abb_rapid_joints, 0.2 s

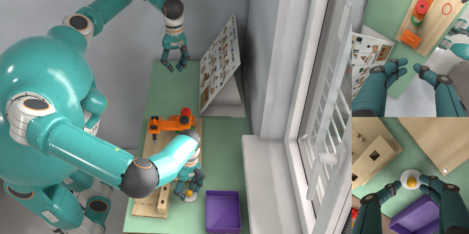R joints 91 50 -90 101 79 -68 23, 458 -125 29, 0 0 -100, 64 76 0, 37, tips 0 -28 145, 12 26 147, -12 27 146. L joints 87 86 -54 124 -78 93 -92, 397 270 262, 1 0 -100, -88 -47 -1, 11, tips 0 15 145, 12 -14 147, -12 -14 147. Torso joints 439. Base. Camera 494 -1020 1114, -6 76 -65, 100 6 -3
T_ROB_R: MoveAbsJ [91.0,50.2,-90.1,101.0,79.2,-67.9,23.1], vmax, fine, tool0;
T_ROB_R: g_MoveTo 37.4;
T_ROB_R: Set_thumb [0.0,-27.7,145.4];
T_ROB_R: Set_index [11.5,26.5,146.7];
T_ROB_R: Set_middle [-11.5,27.1,146.4];
T_ROB_L: MoveAbsJ [87.4,86.4,-54.0,124.4,-78.2,93.4,-91.8], vmax, fine, tool0;
T_ROB_L: g_MoveTo 11.5;
T_ROB_L: Set_thumb [0.0,14.8,145.3];
T_ROB_L: Set_index [11.5,-13.6,146.6];
T_ROB_L: Set_middle [-11.5,-14.0,146.8];
Set_torso [438.5];
Set_base [0.0,0.0,0.0];

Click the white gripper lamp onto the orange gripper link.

T_ROB_R: MoveAbsJ [90.6,49.7,-90.3,100.5,78.8,-67.5,23.2], vmax, fine, tool0;
T_ROB_R: g_MoveTo 37.5;
T_ROB_R: Set_thumb [0.0,-28.3,145.1];
T_ROB_R: Set_index [11.5,26.3,146.8];
T_ROB_R: Set_middle [-11.5,27.2,146.4];
T_ROB_L: g_MoveTo 12.0;
T_ROB_L: Set_thumb [0.0,15.6,146.0];
T_ROB_L: Set_index [11.5,-13.3,146.5];
T_ROB_L: Set_middle [-11.5,-14.3,146.9];
Set_base [-0.1,0.0,0.0];
